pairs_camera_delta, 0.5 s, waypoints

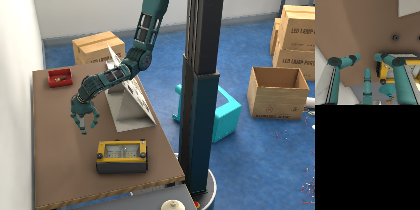R -306 95 1550, 0 81 58, 88 28 -38, 40, tips 0 -28 152, 24 14 152, -24 14 152. Base. Camera 1117, 0 -81 -58

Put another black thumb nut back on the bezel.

position x=+127 y=+14 z=+50 rotation rx=+0.4 ry=-39.4 rz=-28.1 grip=+1 thumb thumb_x=+0 thumb_y=+0 thumb_z=+0 index index_x=+0 index_y=+0 index_z=+0 middle middle_x=+0 middle_y=+1 middle_z=+0 | base forward=+0 left=+0 turn_left=+0.0
